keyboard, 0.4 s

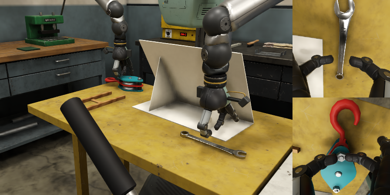R -123 347 1355, 0 100 0, 38 0 92, 12, tips 0 -16 128, 23 77 145, 0 14 130, -23 78 145. L 195 359 750, 6 100 7, -67 9 -74, 28, tips 0 24 129, 23 -100 131, 0 -22 131, -23 -103 129. Base. Camera 1263, 0 32 95, 100 0 0

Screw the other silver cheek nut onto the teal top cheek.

R> d1 e26 x12
